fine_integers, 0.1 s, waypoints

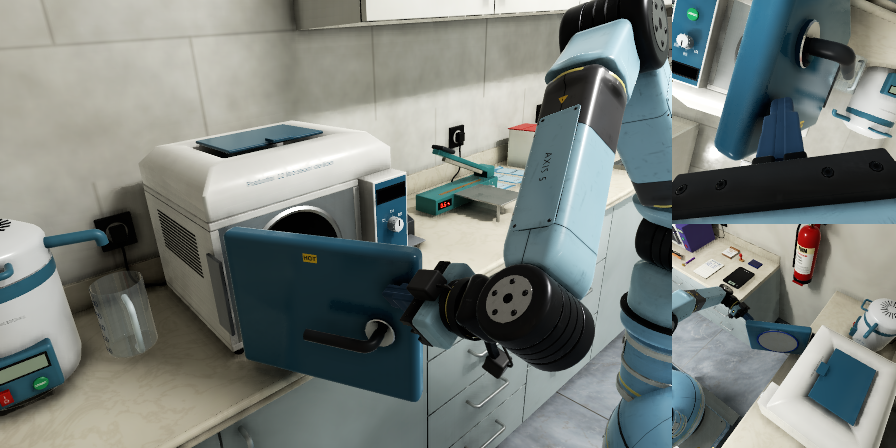R 317 644 230, 94 -8 -33, -9 87 -48, 0. Camera -88 1032 567, 75 -55 -37, -61 -79 -8
31735,64358,23033,-4300,18772,-4207,0

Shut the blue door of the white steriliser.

36974,56381,22796,-6202,17598,-6166,20
